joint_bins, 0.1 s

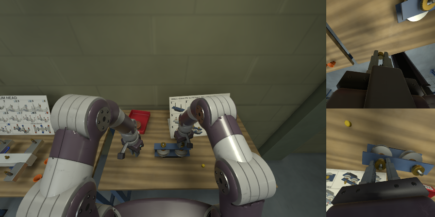R joints -11 27 33 89 0 30 -10, 452 -117 125, 1 0 -100, -36 93 0, 31. L joints -9 9 36 108 0 27 -21, 375 141 174, 1 0 -100, -50 -87 0, 16. Torso joints 805. Base. Camera 25 0 835, 72 -1 -70, -1 -100 0

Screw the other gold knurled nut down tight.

128 128 128 128 128 128 156 0 128 128 128 128 128 128 128 1 128 128 128 128
